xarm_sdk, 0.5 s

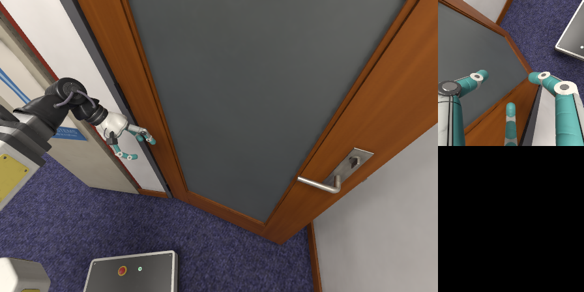R 484 -261 1016, -4 -48 -88, 12 87 -48, 73, tips 0 -50 147, 36 21 147, -36 21 147. Camera 55 -494 1542, 60 -5 -80, -10 -100 -1
arm.set_servo_cartesian([483.8, -261.4, 1015.6, -151.1, 1.4, 172.6])
arm.set_gripper_position(439)
arm.move_thumb(0.0, -50.4, 147.0)
arm.move_index(36.4, 20.7, 147.1)
arm.move_middle(-36.4, 20.7, 147.1)

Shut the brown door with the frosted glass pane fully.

arm.set_servo_cartesian([434.0, -374.5, 1029.8, -146.2, 9.8, 162.7])
arm.set_gripper_position(246)
arm.move_thumb(0.0, -31.4, 146.8)
arm.move_index(22.5, 12.4, 147.0)
arm.move_middle(-22.5, 12.4, 147.0)
